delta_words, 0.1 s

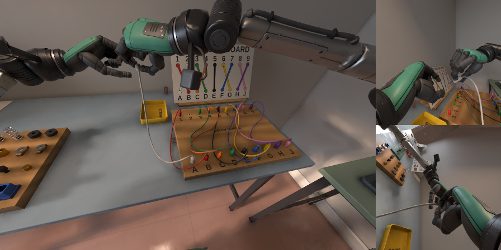R -122 120 333, -43 74 52, -88 -47 -6, 2, tips 18 34 106, 18 56 109, 6 45 63, -10 42 56, -22 42 51. L -155 131 361, 88 47 7, -30 67 -68, 12, tips 15 -28 124, 15 -66 125, 6 -43 74, -10 -40 66, -21 -39 59. Base. Camera 1165, 4 69 73, 100 -6 0

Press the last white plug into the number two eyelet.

R right 0 close 2t501508496i502489494m500500500r500499501l501499501 L left 4 up 1 away 1 tipaway 0 open 1t500500500i500500500m500500500r500499499l500500500 B500500500
